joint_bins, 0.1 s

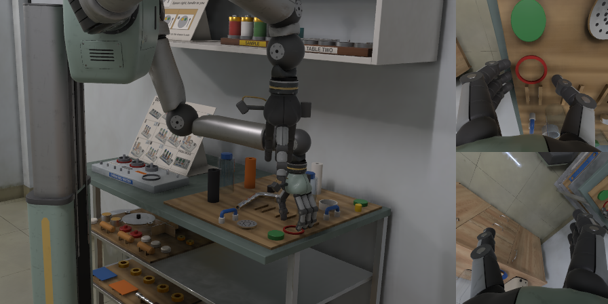R joints 116 53 -126 116 -70 7 59, 468 -302 321, 0 0 -100, 0 100 0, 126, tips 0 -75 145, 23 74 147, 0 74 147, -23 74 147. L joints 15 -3 -11 74 -17 -89 -22, 539 113 43, 1 -1 -100, -63 77 -1, 69, tips 0 44 145, 23 -43 146, 0 -43 147, -23 -43 147. Torso joints 904. Base. Camera 409 -1433 614, -4 97 -23, 100 5 2

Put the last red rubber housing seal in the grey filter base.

128 128 128 128 128 128 128 255 128 128 128 128 128 128 128 128 128 128 128 128 128 128 128 126 128 129 128 140 128 128 128 128 128 128 128 128 128 128 128 128 128 128 128 128
